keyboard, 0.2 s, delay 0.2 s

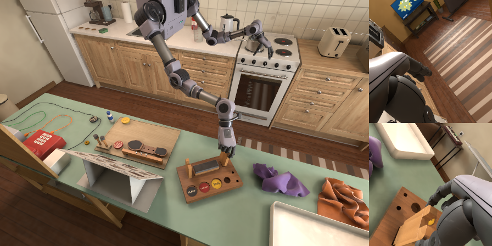R 199 738 513, -9 100 -4, 17 -3 -99, 34, tips 14 13 124, 23 79 126, 5 45 63, -12 43 56, -28 41 51. L 595 636 1329, 0 100 0, -89 0 46, 96, tips 15 12 123, 26 -105 124, 5 -106 125, -16 -106 122, -40 -102 103. Base. Camera 892, -1 72 69, 100 1 0

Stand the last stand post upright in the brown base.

R> x15
